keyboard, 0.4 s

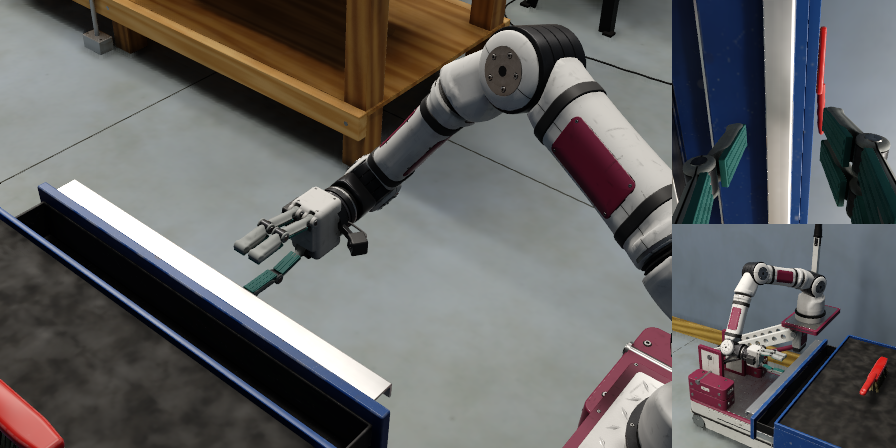R -91 819 891, -65 0 -76, 0 -100 0, 56. Camera 959, 1 64 77, 100 -2 0

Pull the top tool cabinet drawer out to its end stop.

> a26 s30 x12
